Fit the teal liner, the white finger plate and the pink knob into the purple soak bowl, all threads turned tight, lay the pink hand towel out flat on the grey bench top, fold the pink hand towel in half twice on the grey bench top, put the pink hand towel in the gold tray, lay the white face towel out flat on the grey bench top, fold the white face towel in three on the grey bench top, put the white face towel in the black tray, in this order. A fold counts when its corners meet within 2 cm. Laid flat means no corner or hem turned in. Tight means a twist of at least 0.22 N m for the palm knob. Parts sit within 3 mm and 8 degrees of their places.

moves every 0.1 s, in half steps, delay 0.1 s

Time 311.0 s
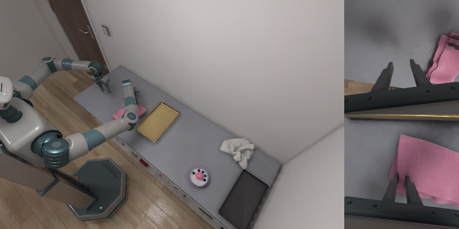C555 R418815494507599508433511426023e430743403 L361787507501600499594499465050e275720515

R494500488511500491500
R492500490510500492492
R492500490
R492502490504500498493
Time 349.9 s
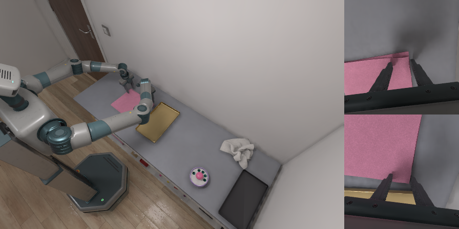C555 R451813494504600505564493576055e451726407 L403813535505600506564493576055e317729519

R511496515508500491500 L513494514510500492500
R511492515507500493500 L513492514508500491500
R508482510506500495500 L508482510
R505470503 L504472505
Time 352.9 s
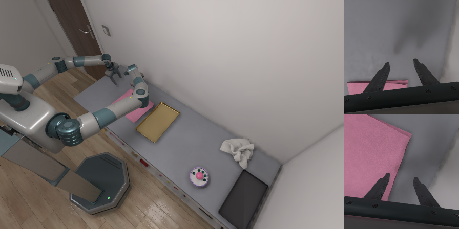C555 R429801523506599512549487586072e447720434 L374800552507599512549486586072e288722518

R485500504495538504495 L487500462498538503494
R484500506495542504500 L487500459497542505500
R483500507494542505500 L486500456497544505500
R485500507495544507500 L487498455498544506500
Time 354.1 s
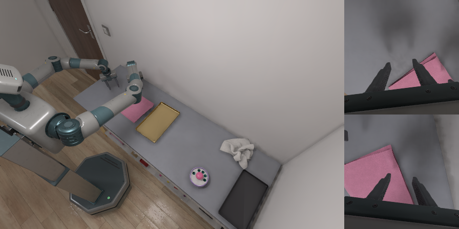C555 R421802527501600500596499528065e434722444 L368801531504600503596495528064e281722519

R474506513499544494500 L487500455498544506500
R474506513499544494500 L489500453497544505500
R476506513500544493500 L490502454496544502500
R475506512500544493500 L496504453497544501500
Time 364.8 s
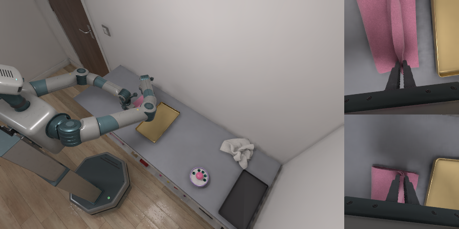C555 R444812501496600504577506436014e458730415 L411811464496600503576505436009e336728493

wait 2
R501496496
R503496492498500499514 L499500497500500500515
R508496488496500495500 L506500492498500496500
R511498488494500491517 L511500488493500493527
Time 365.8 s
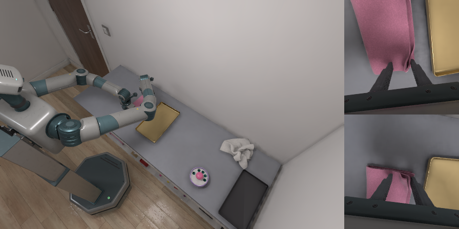C555 R447812499502600499577498436056e458729417 L414812462502600498576498435054e334730493

R515494486491500489500 L515494486491500489500
R515494486489500488514 L514492483489500488516
R515492486489500488500 L514492483489500488500
R512490486491500489500 L512492486491500489500
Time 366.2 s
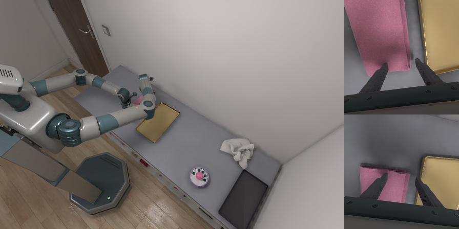C555 R450811496509599493576489436085e457728419 L417811459508599492576489436085e332732494

R508490491494500491500 L508494491494500491500
hold
hold
hold
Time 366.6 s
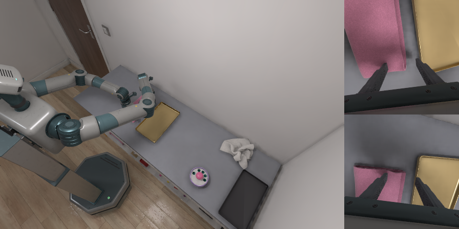C555 R452810495513599489576483437085e457727420 L419810458513598489575483436085e331733495

R497498498
R497496498500500500505 L497496501500500500504
R496486499 L496486499
R493474500 L493472503
R488460504502500501500 L491460506502500501500
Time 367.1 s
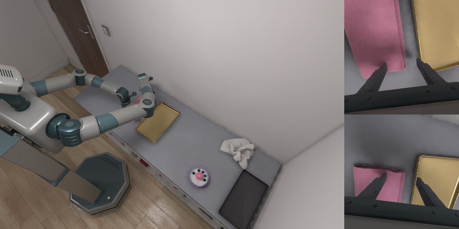C555 R452810495513599489576483437090e457726420 L419809458513598489575483436089e330732495

R483456507502500504505 L485456511504500505505
R473460515506500509500 L477464518507500507500
R462472523509500511504 L468476524509500511504
R455484530513500514500 L461484531511500515500
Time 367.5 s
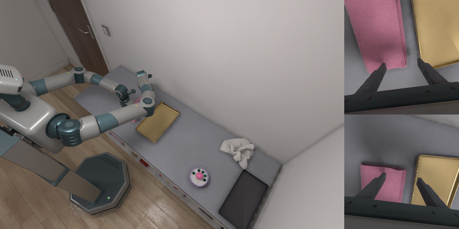C555 R449803497510599492576487437099e458724420 L416803460510599491576487436098e330727497

R451490532513500516500 L459490535513500516500
R458494529511500515500 L464492531513500514500
R469494520509500511500 L472494522509500511500
R482496512 L485496511
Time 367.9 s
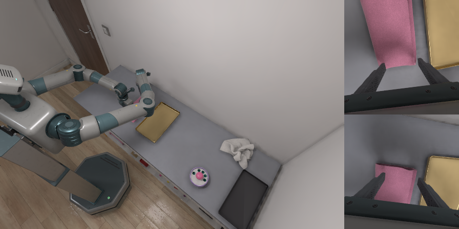C555 R441802502501600499577498436099e457725420 L410801466502600499576498435098e330724499

R489496505503500502504 L492498504502500504505
hold
L498498499500500500496
R497498498500500500497
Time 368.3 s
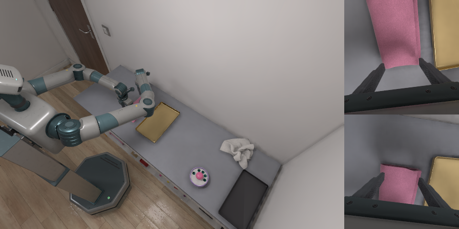C555 R440801503500600501577501436103e457725420 L409801467499600500576501435102e331723499

hold
hold
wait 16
R498504499 L496506499
R497514501 L496514499
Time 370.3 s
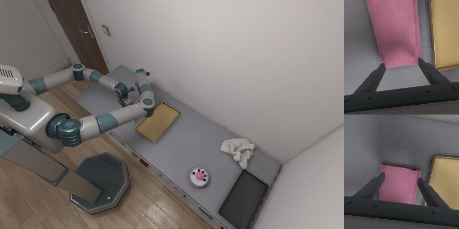C555 R440802503500600500577501436100e457725420 L409801467499600500576500435100e331723498

R496526502 L496526499
R493534503 L494534501
R493538503 L494538501
R493538503 L494540501
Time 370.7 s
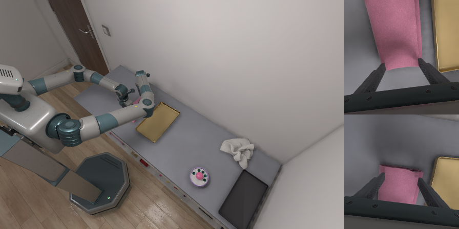C555 R439807504499600500577501436100e455728420 L409807467499600500576500435100e330727498

R494538501 L497540501
R497538501 L498538499
R497532501 L498530499501500498500
R497522501 L498520499
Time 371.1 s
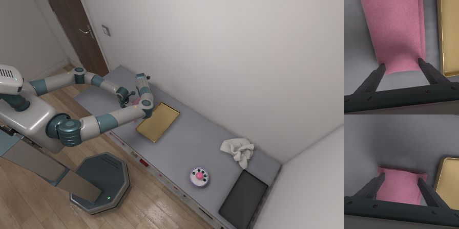C555 R439814504499600500577501436100e453731421 L409814467499600500576500436100e330730496

R496512499
L496504499
hold
R498502499
hold
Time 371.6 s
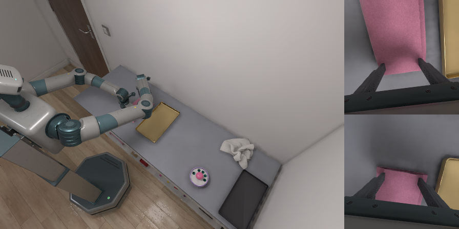C555 R439816504500600500577500436100e453732421 L409815467500600500576500435100e330731496

hold
L497502501
R496504499500500500493 L496504499500500500493
hold
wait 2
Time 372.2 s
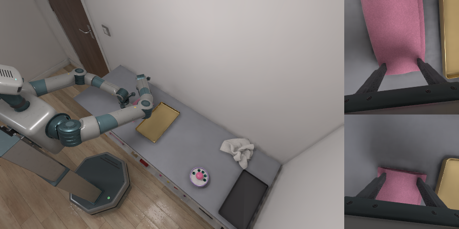C555 R439816504500600500577500436093e453732422 L408815467500600500576500435093e330731496

R497502498500500500493 L497502498500500500493
hold
R498502499500500500493 L498502499499500502493
hold
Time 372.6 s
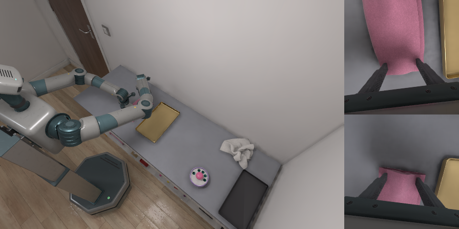C555 R439816504500600500577500436080e453732422 L408815467500600500576500435079e330731496

L498502499500500500497
hold
R498502499500500500492 L497502498500500500495
hold
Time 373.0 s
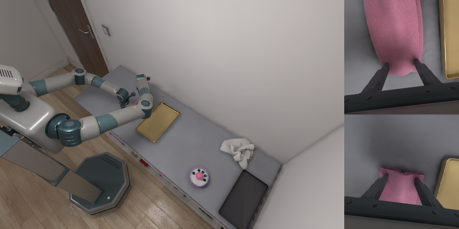C555 R439816504500600500577500436072e453732422 L409816467500600501576501435072e330731496

hold
hold
R498502499500500500492 L496502499498500499491
hold
hold
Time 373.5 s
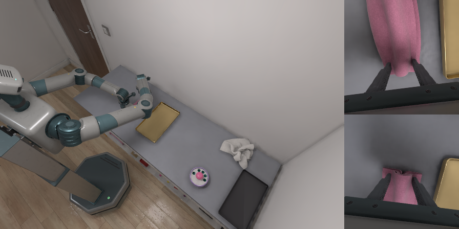C555 R439816504500600500577500436064e453732422 L408815467500600500576500435063e330731496

L497502498500500500500
R498502499501500498492 L497502498500500500492
hold
hold
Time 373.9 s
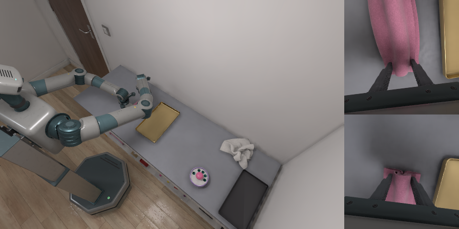C555 R439816505500600500577500436057e453732422 L408815467500600500576500435056e330731496

hold
R499502497500500500491 L498502499500500500492
hold
R499502497500502500492 L497502498500500500490
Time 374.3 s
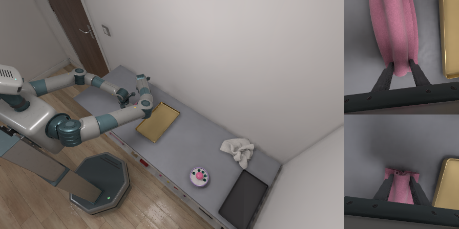C555 R439816504500600500577500436048e453732421 L409815467500600500576500435048e330731496

hold
R497502498500500500490 L496502499500500500493
hold
R497502498500500500492 L496502499499500502490
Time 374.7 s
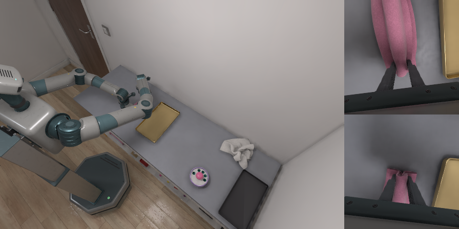C555 R439816504500600500577500436032e453732421 L409815467500600500576500435033e330731496

hold
hold
hold
R498504499500500500490 L496502499500500500490
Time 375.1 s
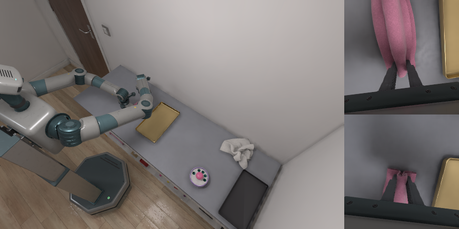C555 R439816504500600501577501436027e453732421 L409815467500600500576500435027e330731496

hold
R499504497500500500490 L496504499500500500490
R499502497498500499490 L497504501500500500490
R499502497499500497490 L498504499500498500490
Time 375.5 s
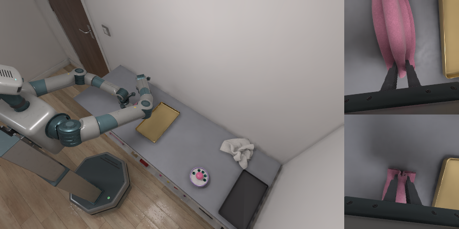C555 R439816504499600501577501436020e453732421 L408815467500600500576500435022e330731496

R498504499499500497490 L497504498500498500490
R498504499501500498490 L496504499500498500490
R498504499500500500500
hold
